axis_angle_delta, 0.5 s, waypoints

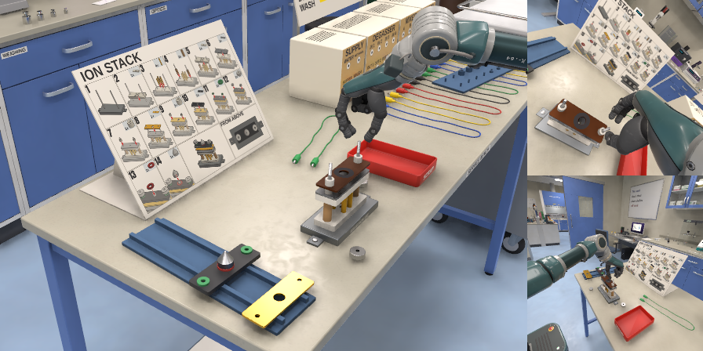R 439 -424 163, 1 1 -100, 99 -17 1, 22, tips 15 28 123, 23 65 125, 6 65 125, -10 40 65, -21 39 59. Base. Camera 167 528 636, 38 -78 -50, -90 -44 0

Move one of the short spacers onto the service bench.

position: 0.0 -0.2 -4.9; rotation: -0.63 0.36 -0.68 0.1; gripper: 2.1; thumb: 0.0 0.0 0.1; index: 0.0 0.0 0.0; middle: 0.0 0.0 0.1; ring: 0.0 0.0 0.0; little: 0.0 0.0 0.1
base: 0.0 0.0 0.0
